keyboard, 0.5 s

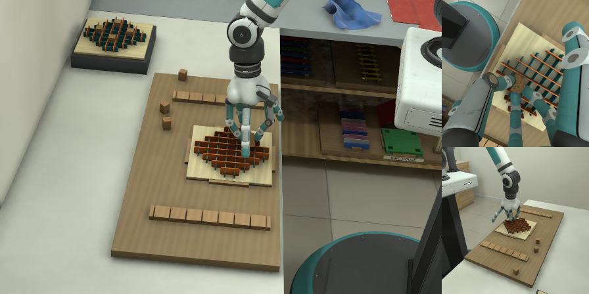R 143 977 1270, 14 97 -20, -88 22 43, 15, tips 0 -15 147, 99 -32 139, 10 15 147, -8 12 146, -99 -32 140. Camera 1068, 5 63 78, 100 -7 0

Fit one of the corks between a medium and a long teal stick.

> f9 w2 x15
